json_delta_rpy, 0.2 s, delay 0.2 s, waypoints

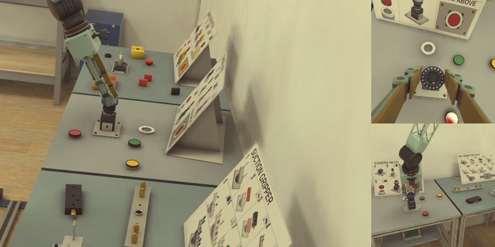R 680 -475 134, -1 -51 -86, -100 2 0, 55. Camera -1136 -577 856, 91 -9 -40, -3 -99 14

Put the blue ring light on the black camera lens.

{"arm": {"position": {"x": 0.0, "y": 0.0, "z": -2.0}, "rotation": {"roll": 0.2, "pitch": 0.0, "yaw": 0.0}, "grip": 0.26}}
